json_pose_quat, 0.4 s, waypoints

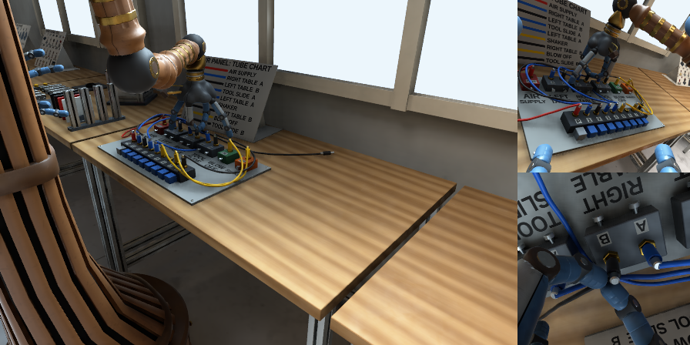R 489 26 70, 0 0 -100, 90 44 0, 0, tips 0 -8 165, 115 0 177, 0 9 165, -116 0 177. L 122 298 244, 84 -55 2, -19 -26 95, 195, tips 0 110 179, 110 0 179, 0 -109 179, -109 0 179. Camera -220 -1006 505, 63 64 -44, 72 -70 0
{"right": {"position": [0.489, 0.026, 0.070], "rotation": [0.001, 0.531, 0.847, 0.001], "gripper": 0.000, "thumb": [0.000, -0.008, 0.165], "index": [0.115, 0.000, 0.177], "middle": [0.000, 0.009, 0.165], "ring": [-0.116, 0.000, 0.177]}, "left": {"position": [0.122, 0.298, 0.244], "rotation": [0.563, 0.663, 0.228, 0.437], "gripper": 0.195, "thumb": [0.000, 0.110, 0.179], "index": [0.110, 0.000, 0.179], "middle": [0.000, -0.109, 0.179], "ring": [-0.109, 0.000, 0.179]}}

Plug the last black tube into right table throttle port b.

{"right": {"position": [0.488, 0.026, 0.067], "rotation": [0.002, 0.532, 0.847, 0.001], "thumb": [0.000, 0.003, 0.156], "index": [0.116, 0.000, 0.176], "middle": [0.000, -0.007, 0.153], "ring": [-0.117, 0.000, 0.176]}, "left": {"position": [0.122, 0.297, 0.244], "rotation": [0.563, 0.664, 0.228, 0.437], "middle": [0.000, -0.110, 0.179], "ring": [-0.110, 0.000, 0.179]}}
